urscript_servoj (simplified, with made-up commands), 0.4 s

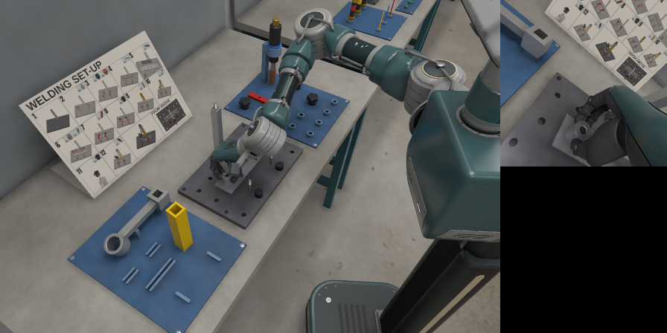R joints 82 53 -105 122 37 -84 108, 493 -182 59, 0 0 -100, 87 -49 0, 20, tips 15 29 124, 24 64 125, 6 64 125, -10 42 56, -22 42 51. Torso joints 686. Base. Camera 399 471 860, 3 -65 -76, -100 -6 1
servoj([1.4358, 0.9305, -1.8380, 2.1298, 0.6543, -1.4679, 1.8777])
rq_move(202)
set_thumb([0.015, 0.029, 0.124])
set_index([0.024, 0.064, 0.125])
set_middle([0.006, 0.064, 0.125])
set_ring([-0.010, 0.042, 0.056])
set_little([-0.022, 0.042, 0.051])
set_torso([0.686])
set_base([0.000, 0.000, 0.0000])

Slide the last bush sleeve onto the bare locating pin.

servoj([1.4239, 0.9250, -1.8401, 2.1178, 0.6432, -1.4602, 1.8813])
rq_move(242)
set_thumb([0.017, 0.047, 0.118])
set_index([0.022, 0.054, 0.122])
set_middle([0.006, 0.055, 0.122])
set_little([-0.021, 0.042, 0.051])
